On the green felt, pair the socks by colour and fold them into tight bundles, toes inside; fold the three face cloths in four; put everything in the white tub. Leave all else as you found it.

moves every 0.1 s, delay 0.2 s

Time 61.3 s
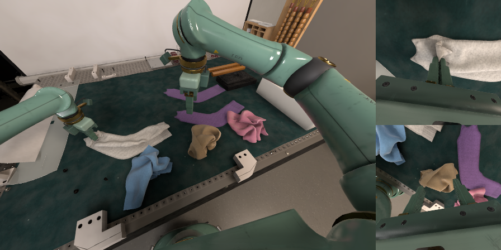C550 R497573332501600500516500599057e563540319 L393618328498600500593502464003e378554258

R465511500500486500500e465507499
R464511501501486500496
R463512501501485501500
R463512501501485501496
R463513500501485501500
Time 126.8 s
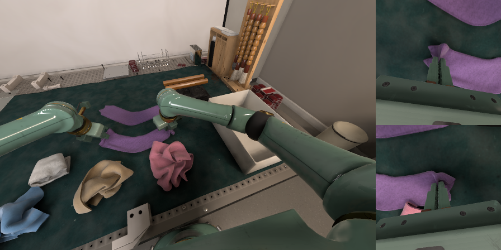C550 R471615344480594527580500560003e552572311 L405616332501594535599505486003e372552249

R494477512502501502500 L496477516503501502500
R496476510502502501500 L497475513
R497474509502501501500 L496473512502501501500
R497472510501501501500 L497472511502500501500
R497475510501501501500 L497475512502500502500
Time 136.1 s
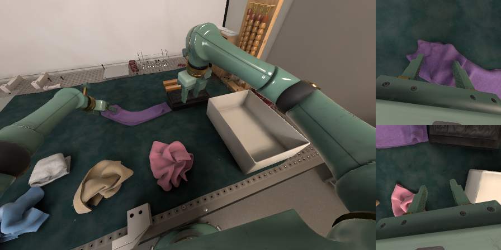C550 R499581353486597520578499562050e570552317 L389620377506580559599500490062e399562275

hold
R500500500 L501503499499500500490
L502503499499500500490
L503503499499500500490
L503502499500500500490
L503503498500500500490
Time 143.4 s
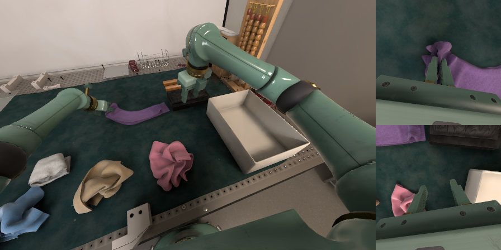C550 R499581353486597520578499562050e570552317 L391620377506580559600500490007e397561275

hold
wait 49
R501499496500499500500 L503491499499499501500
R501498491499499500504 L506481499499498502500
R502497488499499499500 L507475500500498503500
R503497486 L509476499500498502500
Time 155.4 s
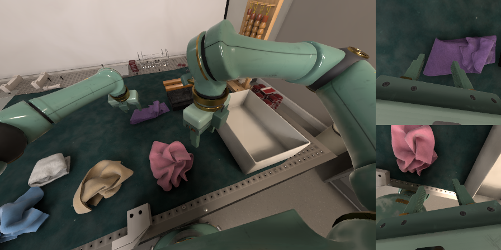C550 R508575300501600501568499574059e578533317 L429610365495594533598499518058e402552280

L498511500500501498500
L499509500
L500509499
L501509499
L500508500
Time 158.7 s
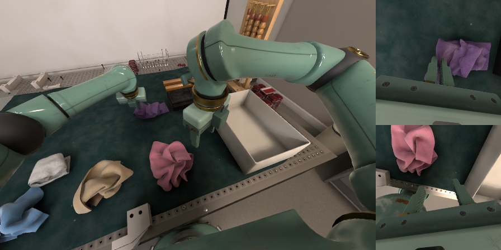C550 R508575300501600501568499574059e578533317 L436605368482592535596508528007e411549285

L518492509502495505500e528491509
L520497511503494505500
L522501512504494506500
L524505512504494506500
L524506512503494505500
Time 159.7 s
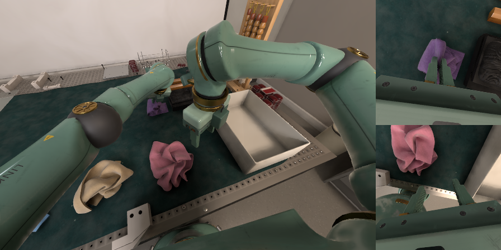C550 R508575301501600501568499574059e577533317 L455606379462585537587520546007e456549289

L500501500
hold
hold
hold
L503502502502501497500e485502503
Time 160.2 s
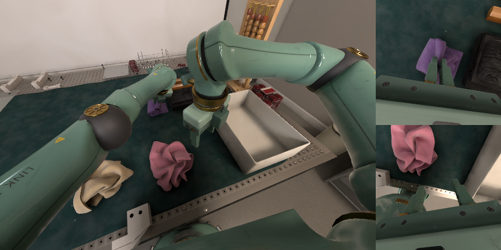C550 R508575301501600501568499574059e578534317 L455606379462584537587520545007e457549289

L507505503504501495500
L508507503505501494500
L508508502504502494500
L508509502503501495500
L507509503503501496500
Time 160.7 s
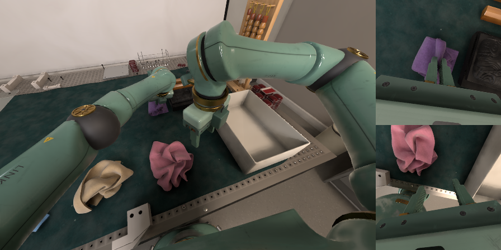C550 R508575301501600501568499574059e578534317 L458609380469585543589510544007e448551290

L506510503503500496500
L505509502
L503506501501500498500
hold
hold
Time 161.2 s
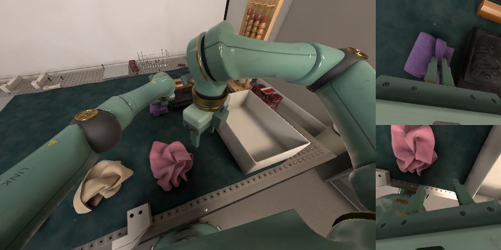C550 R508575301501600501568499574059e578534317 L461614382474585546590504544007e450553289

hold
hold
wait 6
L502500500500500500506
L504502500501500499516
L504502501
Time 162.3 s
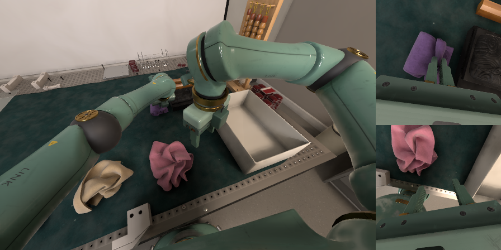C550 R508575301501600501568499574059e578534317 L461614382474585546590503544007e450553289

L502501501500500499505
L503500501500500499500
L504498501
L504493500
L505486499
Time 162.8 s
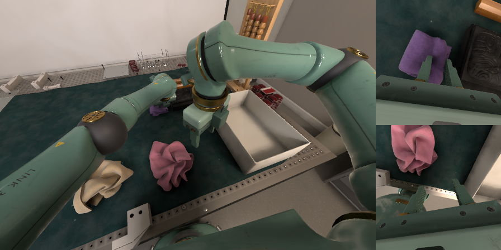C550 R508575301501600501568499574059e578534317 L463615382475585547590502544028e454553288

L504479496499500499500
L505475493498500499504
L503474489497501499500
L500477485496502498504e470487505
L495479480495503498500e462486502
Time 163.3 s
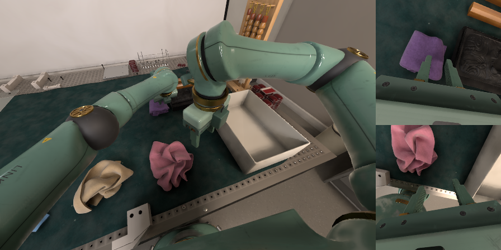C550 R508575301501600501568499574059e578534317 L466606381476586546590502544032e445549290

L491480474493504498504
L488480469491506497500
L485480466490507496505
L482482461489508496500
L482483460489509496500
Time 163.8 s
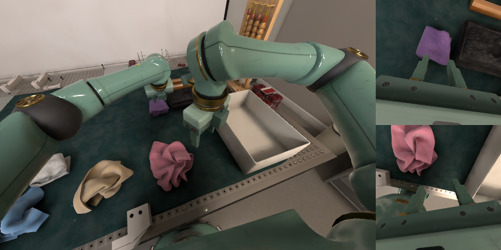C550 R508575301501600501568499574059e578534317 L462595368483591538593502537045e423543289

L488489473493506497500
L495496488
hold
hold
L496494485496504500500
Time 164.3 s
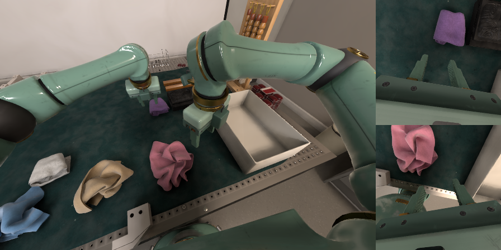C550 R508575301501600501568499574059e578534317 L456590355491595529596501527045e411541286

L492489470494508499500
L489487464493510499500
L490489465493510499500
L492490466493511499500
L493490465494511500500
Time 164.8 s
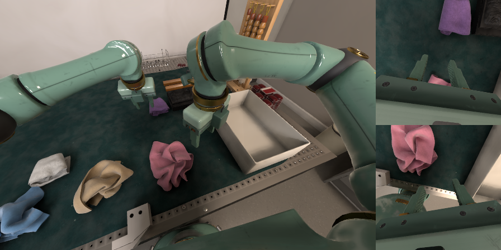C550 R508575301501600501568499574059e578534317 L453586346494597524598502518045e404539283

L493491465494511500500
L494492465494512500500
L495493466494512500500
L496492467495512500505
L498492468495513500500
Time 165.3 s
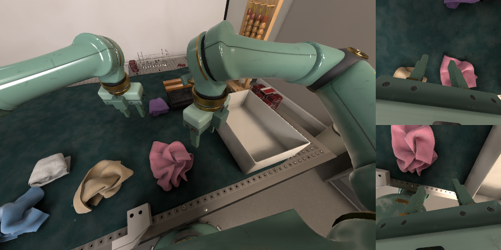C550 R508575301501600501568499574059e578534317 L449581327499599514600502496045e392535275

L499493469496513500500
L500494470496513501500
L500494470496513501505
L500495470496514501500
L500496470496515501505
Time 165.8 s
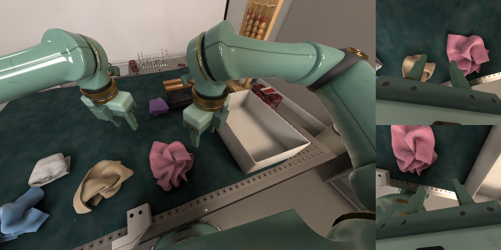C550 R508575301501600501568499574059e578534317 L449578311500600507596502474055e386532270

L501497471496515502500
L502497474496514502500
L501498483497509501500
hold
L500500498
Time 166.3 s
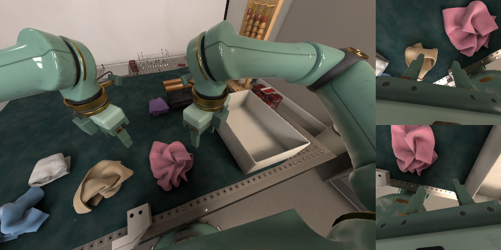C550 R508575301501600501568499574059e578534317 L449576297499600501587502450060e383530267

hold
B499499501
B494494506
B486486515
B478477523
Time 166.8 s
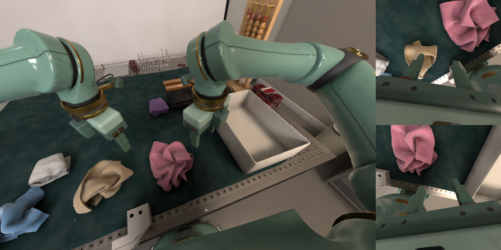C550 R508575301501600501568499574059e578533316 L449576296499600500586501450060e384530266

B473472528
B473472529
B478478524
B486487514
hold
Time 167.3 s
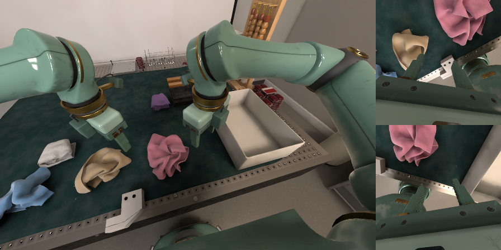C550 R508575301501600501568499574059e577534317 L449576296499600501586501450060e383530266

hold
hold
hold
hold
R497501501502493501500
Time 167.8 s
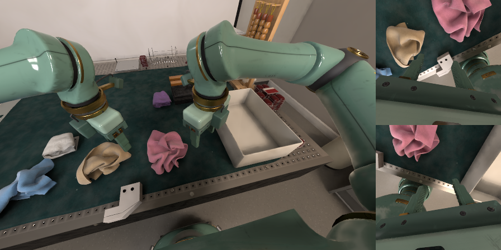C550 R508575301501600501568499574059e578533316 L449576296499600500586501450060e383530267

R493503502505486503503
R491503503506483504500
R491503503506484503494
R491504503507484502500
R492505502507484502497e493517501
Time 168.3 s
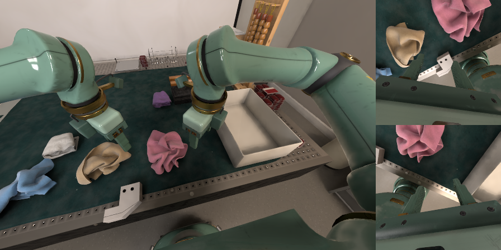C550 R506576301497600506555497583062e577537317 L449576296499600500586501450060e383530267

R492506502506485502500
R492507502506485502500
R493507502507485501500
R494507502507486501500
R494507503506486501503
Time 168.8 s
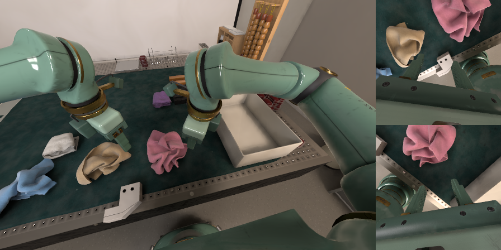C550 R502579303491598515530488595055e573545317 L449576296499600500586501450060e383530267

R493508504506487500497
R493508503507487500500
R493509502507487500500e495522496
R494509503507487500500
R495509504506488500500
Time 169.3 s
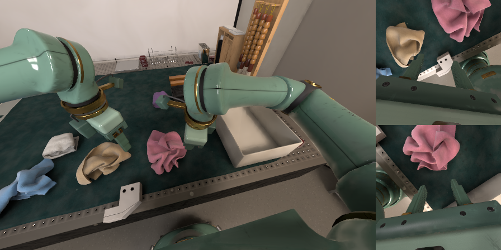C550 R498584305484596524504476597052e571555316 L449576296499600500586501450060e383530267

R495509503506488499500
R496509503506488499503
R496510504506489499500
R497510504506490499496
R496511504507490498500
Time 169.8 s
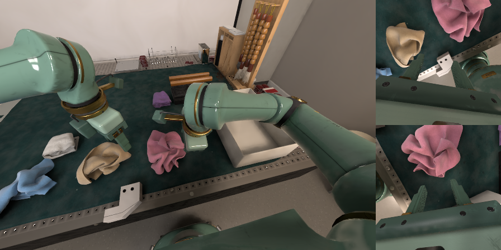C550 R496589307479593531482466592055e570566313 L449576296499600500586501450060e383530267

R496511504506489498500
R496513504506490498500
R497515504506491499500
R497516504506491499500
R496516504505491498503
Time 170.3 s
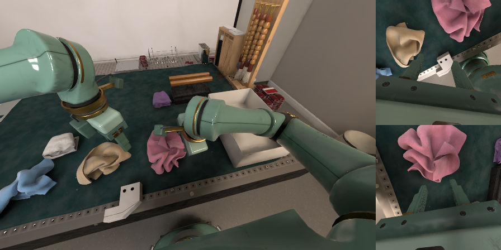C550 R494595309476590536464457583049e569577307 L449576296499600500586501450060e383530267

R496517504505491498500
R500500500500500500496
hold
hold
hold
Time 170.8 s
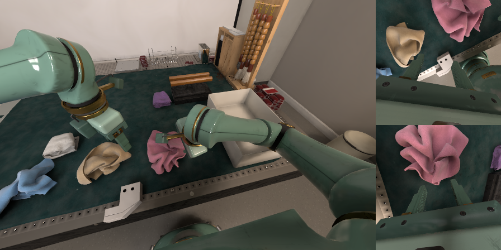C550 R493598311475589538460454579048e570581305 L449577296499600500586501450060e383530267

hold
R500500500
Re502493504
hold
Re503491505
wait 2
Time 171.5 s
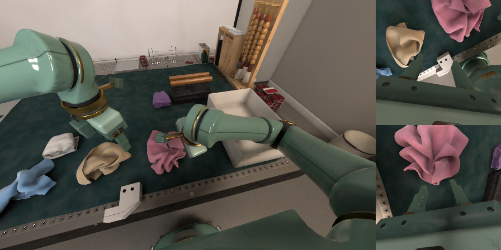C550 R493598311475589538460455580048e570578307 L449576296499600500586501450060e383530267

hold
hold
Re502493504
Re505479511
Re507466515
R500499499e507461515
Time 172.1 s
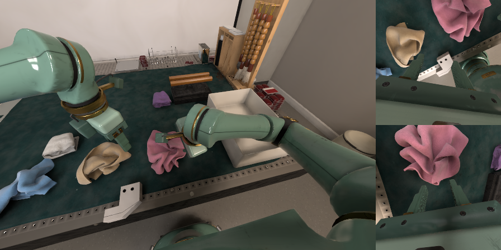C550 R493598311475589538460455580048e572574309 L449576296499600500586501450060e383530267

Re506459514
Re504459512
Re502458510
Re500458508
Re497457507
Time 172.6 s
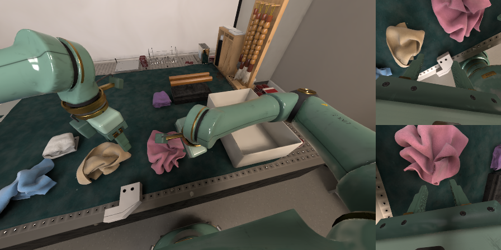C550 R493598311475589538460454579048e574553316 L449577296499600500586501450060e383530267

Re497467504
hold
hold
hold
hold
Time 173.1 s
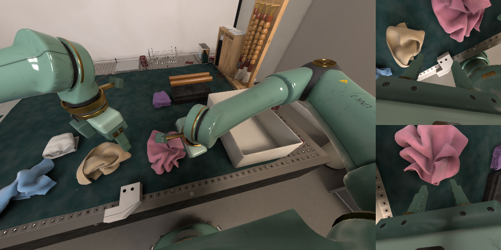C550 R493598311475589538460455580048e573540318 L449576296499600500586501450060e383530267

R499507502502496499500
R498514503504492498500
R498517504504492498500
R498514504503494498500
R498512504502497499500
R497512503
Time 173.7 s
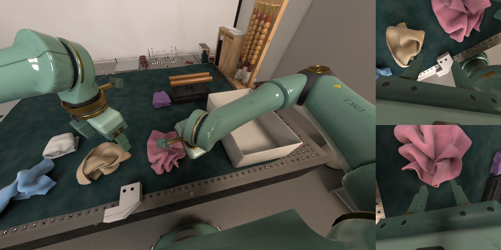C550 R492604312473588539452452573048e573545317 L449576296499600500586501450060e383530267

R497511503
R497509504
R497508504
R497507503
R498504502
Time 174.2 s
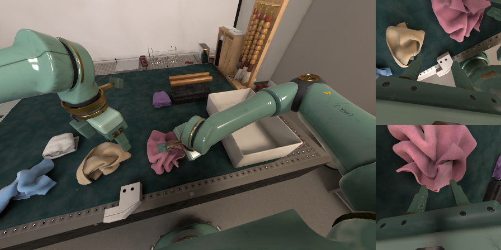C550 R491609314473588540450452572048e572550317 L449576296499600500586501450060e383530267

hold
hold
hold
R500500500500500500480
R500501500500500500465
R500501500
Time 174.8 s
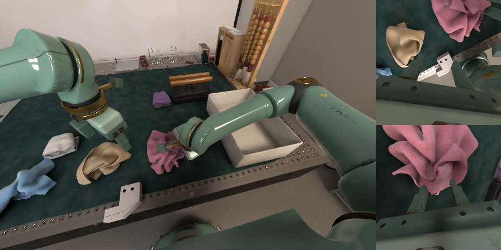C550 R490611315473588540450452572048e572550317 L449576296499600500586501450060e383530267

R500501500
hold
hold
R500499500500500500493
hold
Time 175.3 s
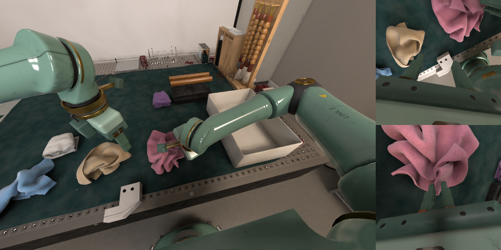C550 R490612315473588540450452572013e572551317 L449576296499600500586501450060e383530267

R500500500
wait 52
R501499499
hold
hold
hold
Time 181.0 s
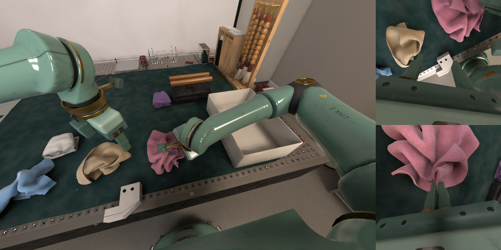C550 R490611315473588540450452572004e572551317 L449576296499600500586501450060e383530267

R501490502498500500500
R503480505496501499500
R505476506495502499500
R507478507495502499500
R508478507494502499500
R508478507493502499500
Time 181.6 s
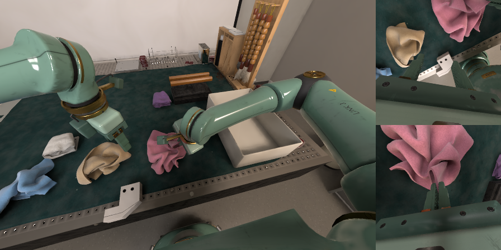C550 R491604318475590536451456575004e575544317 L449576296499600500586501450060e383530267

R509478507493502499500
R511479507492503499500
R514479508491503499500
R516479507491504500500
R518480507490504500500
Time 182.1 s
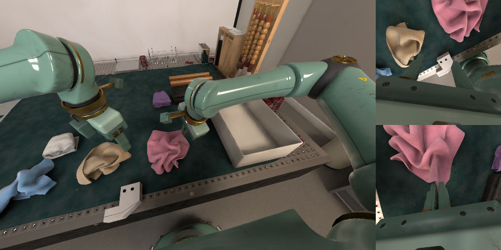C550 R496593321478594525454467582004e581535316 L449576296499600500586501450060e383530267

R520480507490504500500
R521481508489505501500
R521483508489505501500
R513489505493503500500
hold
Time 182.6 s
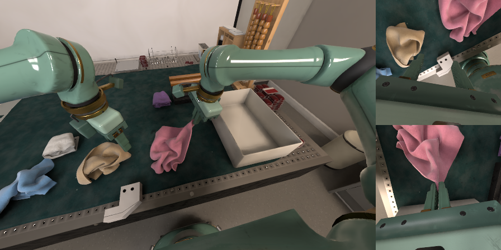C550 R506583325478597509461483590004e591531312 L449576296499600500586501450060e383530267

R500500500
hold
hold
hold
hold
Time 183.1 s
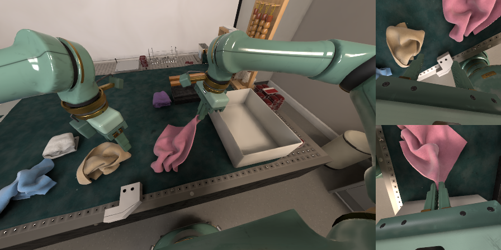C550 R508581327478597505462487592004e591530311 L449576296499600500586501450060e383530267

R500499499
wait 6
L503503517500506500497
L507506535500512500504
L510510542500514500500
L510512540501514500500
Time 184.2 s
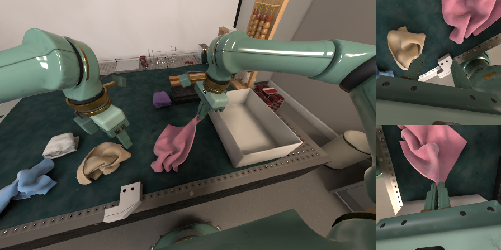C550 R509581327478597505462487592004e591530312 L450578303499600500582500443054e387532271

L510513537502514500500
L510514536502513500496e523522516
L510515533501512500500
L511516531501511500500
L511516529501511500500
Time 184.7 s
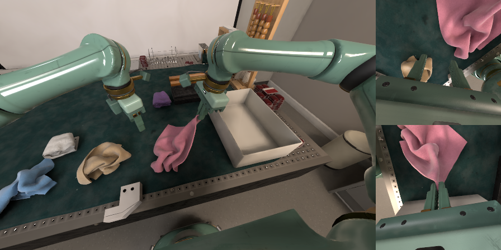C550 R508581327478597505462487592004e591530311 L455585322499600500566500425050e399542280

L511516527501510500496
L512516524502509500500
L514517521502509500500
L516520520501508500500
L517522520500508499500
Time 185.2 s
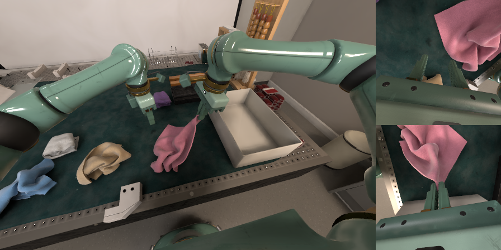C550 R508581327478597505462487592004e591530311 L461594336499600501552501415046e411549285

L519526519499507499500
L520528517499507499497
L520529515499507499500
L517529513500506499500
L513526509500504499500
